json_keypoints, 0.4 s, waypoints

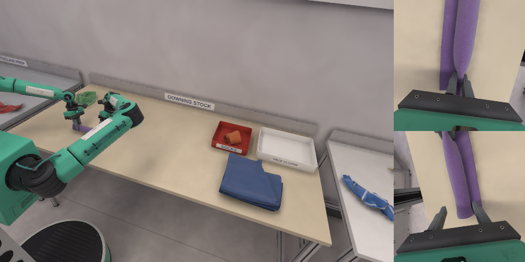R 597 -62 62, -42 22 -88, 90 -3 -44, 64. L 587 126 29, -20 -20 -96, -98 4 19, 12. Base. Camera -236 -860 901, 76 18 -62, 29 -96 7
{"right": {"points": [648.1, -87.6, 167.9, 559.8, -60.6, 80.6, 634.9, -62.8, 44.0]}, "left": {"points": [610.8, 150.2, 144.1, 571.5, 127.0, 32.0, 602.7, 125.8, 25.8]}, "base": [0.0, 0.0, 0.000]}

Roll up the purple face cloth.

{"right": {"points": [626.5, -87.7, 181.5, 561.0, -61.3, 76.4, 639.5, -63.4, 57.9]}, "left": {"points": [634.8, 148.9, 138.4, 577.8, 126.4, 34.4, 603.1, 125.5, 24.3]}, "base": [0.0, 0.1, 0.000]}
